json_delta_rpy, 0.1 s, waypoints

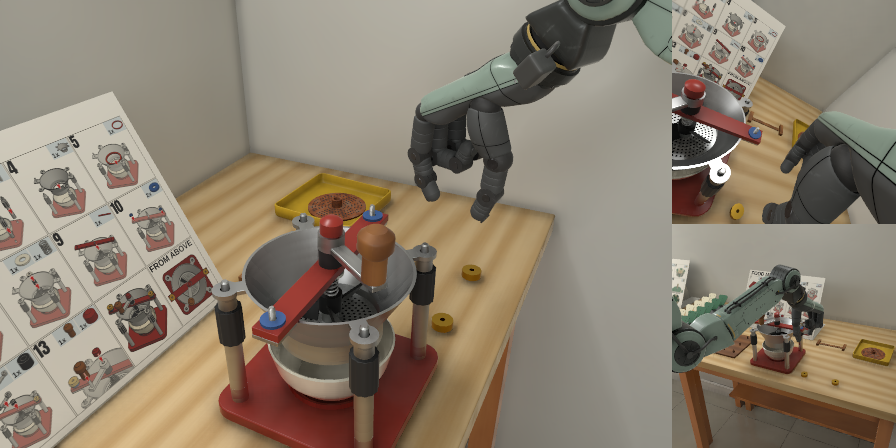R 638 -83 187, -1 1 -100, 99 -14 -1, 27, tips 19 23 149, 20 86 149, 8 52 89, -14 49 79. Base. Camera 387 444 482, 54 -68 -50, -79 -61 -2

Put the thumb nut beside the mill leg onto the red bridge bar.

{"arm": {"position": {"x": -1.0, "y": -7.9, "z": -54.9}, "rotation": {"roll": -0.4, "pitch": -0.4, "yaw": 2.2}, "grip": 0.15, "thumb": {"thumb_x": 1.0, "thumb_y": 9.4, "thumb_z": -1.4}, "index": {"index_x": 1.6, "index_y": -8.8, "index_z": -1.2}, "middle": {"middle_x": 0.1, "middle_y": 0.0, "middle_z": -2.4}, "ring": {"ring_x": 0.0, "ring_y": -0.3, "ring_z": -1.8}}, "base": {"forward": 0.1, "left": 0.0, "turn_left": 0.0}}
